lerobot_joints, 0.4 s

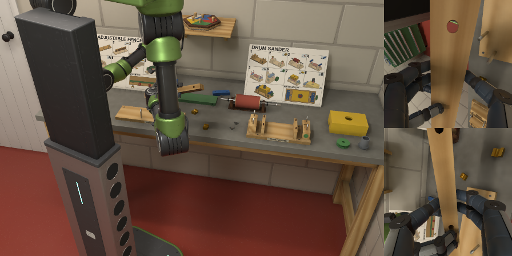R joints -45 -21 111 -92 -30 -106, 471 -23 217, 80 0 -60, -56 -39 -74, 17, tips 0 -17 144, 12 17 146, -12 18 146. L joints -11 14 91 18 -95 -150, 474 37 193, -55 -42 -72, 80 0 -60, 44, tips 0 31 145, 12 -31 147, -12 -31 147. Torso joints 822. Base. Camera -799 -833 1102, 70 40 -59, 49 -87 -1
{"right_j1.pos": -44.7, "right_j2.pos": -21.2, "right_j3.pos": 110.9, "right_j4.pos": -91.8, "right_j5.pos": -30.2, "right_j6.pos": -106.2, "right_grip.pos": 14, "right_thumb_x.pos": 0.0, "right_thumb_y.pos": -16.8, "right_thumb_z.pos": 144.3, "right_index_x.pos": 11.5, "right_index_y.pos": 17.3, "right_index_z.pos": 146.3, "right_middle_x.pos": -11.5, "right_middle_y.pos": 17.6, "right_middle_z.pos": 146.4, "left_j1.pos": -11.0, "left_j2.pos": 13.7, "left_j3.pos": 90.8, "left_j4.pos": 17.7, "left_j5.pos": -94.8, "left_j6.pos": -150.4, "left_grip.pos": 35, "left_thumb_x.pos": 0.0, "left_thumb_y.pos": 30.6, "left_thumb_z.pos": 144.9, "left_index_x.pos": 11.5, "left_index_y.pos": -30.7, "left_index_z.pos": 146.8, "left_middle_x.pos": -11.5, "left_middle_y.pos": -30.6, "left_middle_z.pos": 146.9, "t1.pos": 821.6, "forward.pos": 0.0, "left.pos": 0.0, "turn_left.pos": 0.0}

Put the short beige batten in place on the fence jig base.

{"right_j1.pos": -44.9, "right_j2.pos": -21.3, "right_j3.pos": 111.1, "right_j4.pos": -91.9, "right_j5.pos": -30.3, "right_j6.pos": -106.1, "right_grip.pos": 2, "right_thumb_x.pos": 0.0, "right_thumb_y.pos": 14.1, "right_thumb_z.pos": 126.1, "right_index_x.pos": 11.5, "right_index_y.pos": -9.4, "right_index_z.pos": 133.6, "right_middle_x.pos": -11.5, "right_middle_y.pos": -9.6, "right_middle_z.pos": 133.7, "left_j1.pos": -11.0, "left_j2.pos": 13.8, "left_j3.pos": 90.7, "left_j4.pos": 17.8, "left_j5.pos": -94.9, "left_j6.pos": -150.3, "left_grip.pos": 44, "left_thumb_x.pos": 0.0, "left_thumb_y.pos": 38.1, "left_thumb_z.pos": 145.0, "left_index_x.pos": 11.5, "left_index_y.pos": -37.7, "left_index_z.pos": 147.0, "left_middle_x.pos": -11.5, "left_middle_y.pos": -37.6, "left_middle_z.pos": 147.2, "t1.pos": 821.7, "forward.pos": 0.0, "left.pos": 0.0, "turn_left.pos": 0.0}
